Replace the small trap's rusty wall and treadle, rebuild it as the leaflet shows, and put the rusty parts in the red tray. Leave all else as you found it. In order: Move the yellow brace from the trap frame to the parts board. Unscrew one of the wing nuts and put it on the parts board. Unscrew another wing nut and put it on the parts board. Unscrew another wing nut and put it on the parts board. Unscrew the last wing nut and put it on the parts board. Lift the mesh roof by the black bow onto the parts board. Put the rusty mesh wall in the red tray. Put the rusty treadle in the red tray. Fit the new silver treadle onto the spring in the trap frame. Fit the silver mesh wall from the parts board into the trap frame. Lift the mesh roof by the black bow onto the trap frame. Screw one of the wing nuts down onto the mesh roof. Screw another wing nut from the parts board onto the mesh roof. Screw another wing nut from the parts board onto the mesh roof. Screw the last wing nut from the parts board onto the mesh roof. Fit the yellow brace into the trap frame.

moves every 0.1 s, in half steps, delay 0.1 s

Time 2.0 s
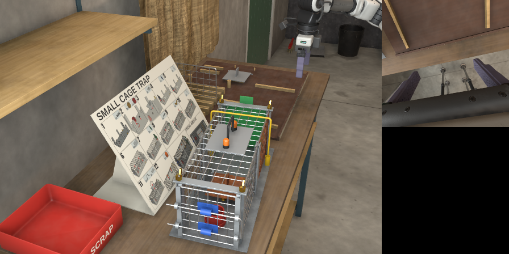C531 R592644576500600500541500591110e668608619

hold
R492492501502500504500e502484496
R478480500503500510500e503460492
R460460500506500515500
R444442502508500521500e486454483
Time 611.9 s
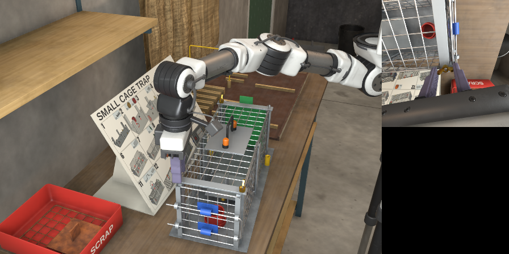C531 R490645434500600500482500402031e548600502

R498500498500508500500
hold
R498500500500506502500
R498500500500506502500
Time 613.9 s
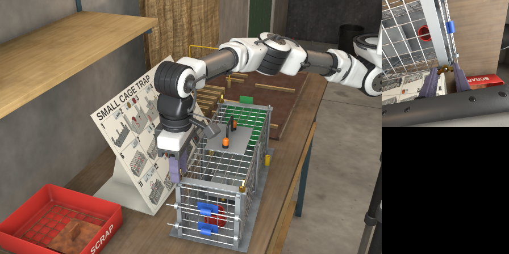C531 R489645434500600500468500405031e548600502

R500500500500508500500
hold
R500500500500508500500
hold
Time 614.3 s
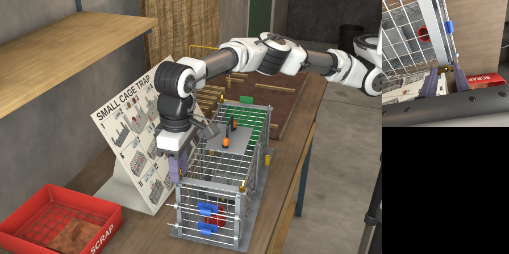C531 R490645434500600500466500406031e548600502

R500500500500508500500
hold
R500500500500510500500
R500500500500512500500
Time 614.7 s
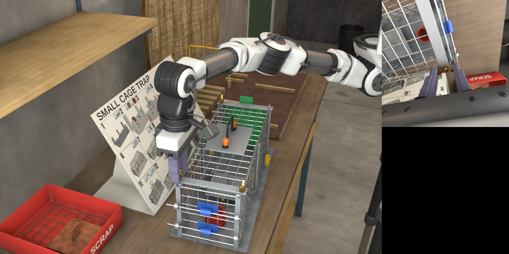C531 R490645434500600500463500407031e548600502

R500500500500514500500
R498500500500516500500
R498500500500514500500
R498500500500510500500
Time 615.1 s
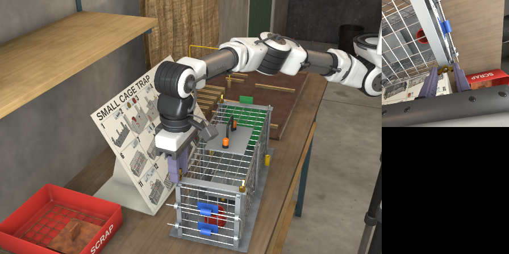C531 R490645434500600500457500410031e548600502

R500500500
hold
R500500500500504500500
hold
R500500500498506500500
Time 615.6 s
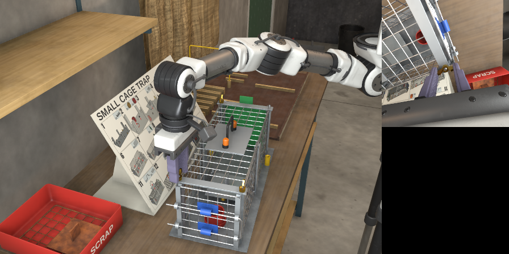C531 R489645435500600500453500412031e548600502

hold
hold
R500500500500502500515
hold
hold
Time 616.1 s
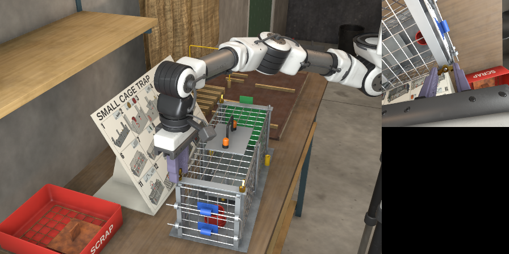C531 R489645434500600500452500412031e548600503

hold
hold
hold
R500478500
R502452502
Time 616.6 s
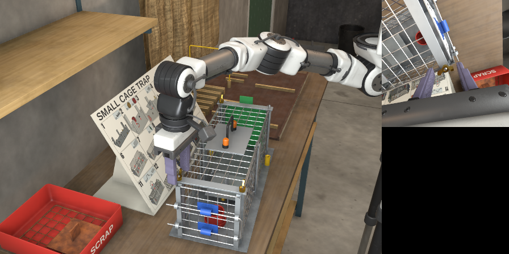C531 R489645435500600500451500413046e548600503

R505424508
R510412517500498500500
R522424540500486500500
R535448565500476500500
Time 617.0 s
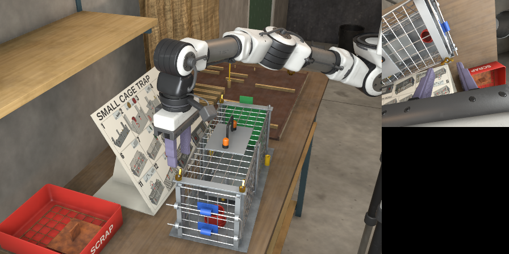C531 R490632436500600500452500412046e550595501

R544476586500470500500
R551492595500468498500e491476638
R555500597502466498500e495492635
R557502596500466498500e496512627
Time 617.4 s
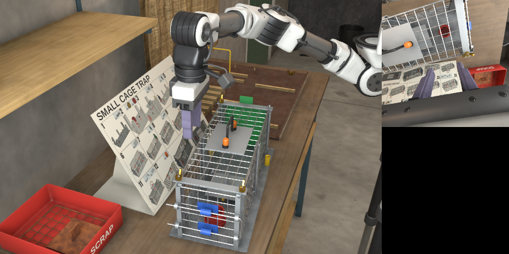C531 R499625451499600500469499405046e549586524

R557502594500466500500
R555502595500468498500e514512611
R554498593502468498500
R554500593502468498500
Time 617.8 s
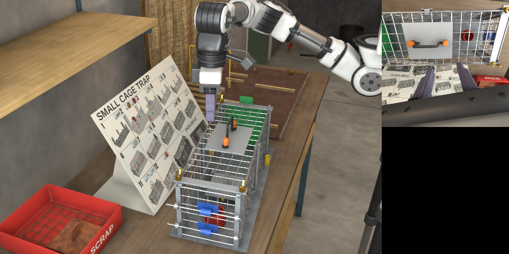C531 R510625471499600499492499400046e551588549

R553500595500466498500
R549500597500468498500
R549504597500470498500
R551508595502474498500
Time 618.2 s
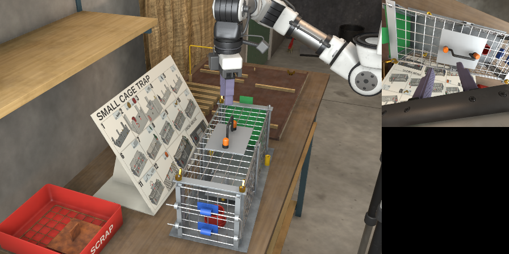C531 R521625490499600499515500401046e558589569

R551510597502476498500e556518590
R549512599500476500500
R547512600500476500500
R545510600500476498500e575522578
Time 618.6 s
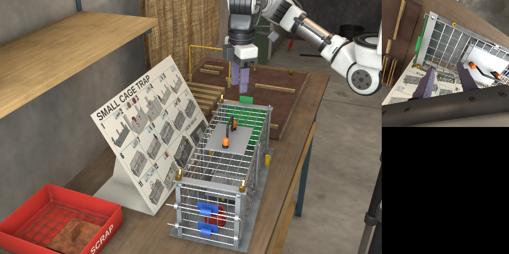C531 R531626509499600500532500405046e569593588

R545508600500476498500e586510573
R549506599500476498500e596508570
R549508599502476500500e605504563
R549508599502476500500e613502554
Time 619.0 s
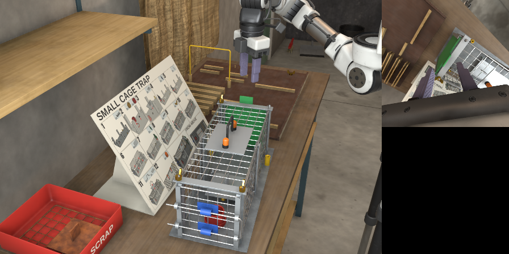C531 R541628529499600499548500412046e586597603

R547508598502478498500e619496543
R547508596500478498500e621496535
R546510594500476500500e618500527
R546510594500476500500e619502519
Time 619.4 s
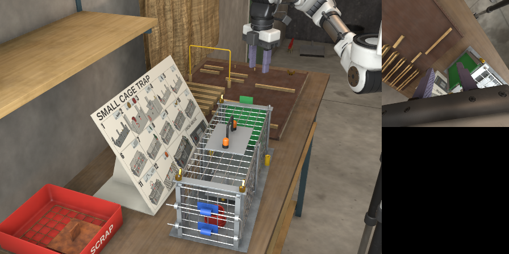C531 R551630549500600500562500421046e610597612

R547510596502478500500e617500507
R547512596502478498500e615504500
R547514598500480500500e612502492
R545520598500482500500e602514493
